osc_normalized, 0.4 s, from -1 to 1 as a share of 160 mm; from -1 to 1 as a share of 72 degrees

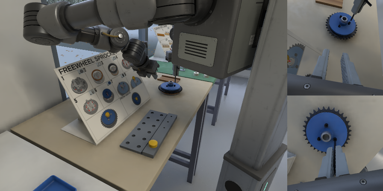R 392 -146 994, 0 0 -100, -42 -91 0, 5. L 374 38 1030, 24 -66 -71, -94 -34 0, 24. Base. Camera -264 600 1358, 70 -56 -45, -63 -78 0

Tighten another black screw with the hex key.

[0.002, -0.001, -0.079, 0.000, 0.002, -0.020, 0.99, 0.000, 0.000, 0.000, 0.000, 0.000, 0.000, 0.56, 0.000, 0.000, 0.000]
